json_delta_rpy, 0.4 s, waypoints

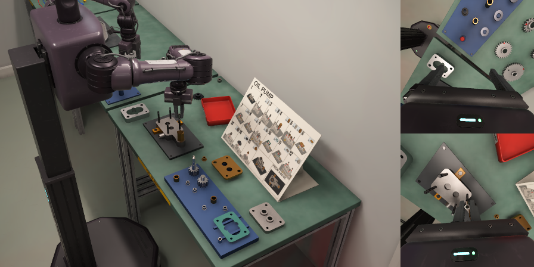R 422 -19 99, 0 0 -100, 80 -61 0, 12. L 370 354 171, 0 0 -100, 81 58 0, 110. Base. Camera -247 -1406 1256, 37 68 -63, 87 -49 0

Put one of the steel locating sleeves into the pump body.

{"right": {"position": {"x": -0.4, "y": -0.3, "z": -9.2}, "rotation": {"roll": -0.3, "pitch": -0.4, "yaw": 0.0}, "grip": 0.00}, "left": {"position": {"x": 0.0, "y": -0.2, "z": 0.1}}, "base": {"forward": -0.2, "left": 0.0, "turn_left": 0.0}}
